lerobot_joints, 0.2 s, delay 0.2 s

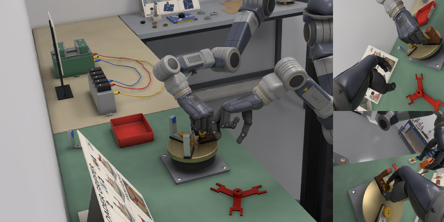R joints -35 66 11 33 28 -100 -90, 480 171 959, 0 0 -100, -58 82 0, 12, tips 14 27 125, 15 66 125, 7 43 70, -10 40 63, -21 40 57. L joints 74 36 -43 112 56 -86 -39, 471 360 1042, 33 13 -93, -83 51 -23, 42, tips 15 -18 125, 24 -76 125, 6 -75 125, -10 -40 66, -21 -39 59. Torso joints 622. Base. Camera 921 1373 1673, -24 -87 -44, -95 30 -8
{"right_j1.pos": -34.9, "right_j2.pos": 66.1, "right_j3.pos": 10.6, "right_j4.pos": 33.0, "right_j5.pos": 27.8, "right_j6.pos": -100.4, "right_j7.pos": -89.8, "right_grip.pos": 13, "right_thumb_x.pos": 13.9, "right_thumb_y.pos": 27.4, "right_thumb_z.pos": 125.1, "right_index_x.pos": 15.3, "right_index_y.pos": 65.9, "right_index_z.pos": 124.9, "right_middle_x.pos": 7.0, "right_middle_y.pos": 43.5, "right_middle_z.pos": 70.3, "right_ring_x.pos": -9.9, "right_ring_y.pos": 40.4, "right_ring_z.pos": 63.3, "right_little_x.pos": -21.0, "right_little_y.pos": 40.4, "right_little_z.pos": 56.5, "left_j1.pos": 74.3, "left_j2.pos": 36.4, "left_j3.pos": -42.8, "left_j4.pos": 111.9, "left_j5.pos": 55.7, "left_j6.pos": -85.7, "left_j7.pos": -39.2, "left_grip.pos": 44, "left_thumb_x.pos": 14.7, "left_thumb_y.pos": -18.4, "left_thumb_z.pos": 124.7, "left_index_x.pos": 23.7, "left_index_y.pos": -75.5, "left_index_z.pos": 125.1, "left_middle_x.pos": 6.1, "left_middle_y.pos": -75.2, "left_middle_z.pos": 125.1, "left_ring_x.pos": -10.0, "left_ring_y.pos": -40.0, "left_ring_z.pos": 66.0, "left_little_x.pos": -21.2, "left_little_y.pos": -38.9, "left_little_z.pos": 59.2, "t1.pos": 622.3, "forward.pos": 0.0, "left.pos": 0.0, "turn_left.pos": 0.0}

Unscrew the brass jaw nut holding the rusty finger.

{"right_j1.pos": -34.9, "right_j2.pos": 66.1, "right_j3.pos": 10.6, "right_j4.pos": 33.0, "right_j5.pos": 27.8, "right_j6.pos": -100.4, "right_j7.pos": -89.8, "right_grip.pos": 0, "right_thumb_x.pos": 13.0, "right_thumb_y.pos": 40.0, "right_thumb_z.pos": 122.9, "right_index_x.pos": 17.9, "right_index_y.pos": 53.6, "right_index_z.pos": 122.4, "right_middle_x.pos": 6.9, "right_middle_y.pos": 43.5, "right_middle_z.pos": 69.7, "right_ring_x.pos": -9.9, "right_ring_y.pos": 40.4, "right_ring_z.pos": 63.5, "right_little_x.pos": -21.4, "right_little_y.pos": 40.4, "right_little_z.pos": 55.7, "left_j1.pos": 74.3, "left_j2.pos": 36.4, "left_j3.pos": -42.8, "left_j4.pos": 111.9, "left_j5.pos": 55.7, "left_j6.pos": -85.7, "left_j7.pos": -39.3, "left_grip.pos": 44, "left_thumb_x.pos": 14.8, "left_thumb_y.pos": -18.1, "left_thumb_z.pos": 124.2, "left_index_x.pos": 23.7, "left_index_y.pos": -75.3, "left_index_z.pos": 125.1, "left_middle_x.pos": 6.1, "left_middle_y.pos": -75.9, "left_middle_z.pos": 125.1, "left_ring_x.pos": -10.1, "left_ring_y.pos": -40.1, "left_ring_z.pos": 66.2, "left_little_x.pos": -20.9, "left_little_y.pos": -39.5, "left_little_z.pos": 58.5, "t1.pos": 622.3, "forward.pos": 0.0, "left.pos": 0.0, "turn_left.pos": 0.0}
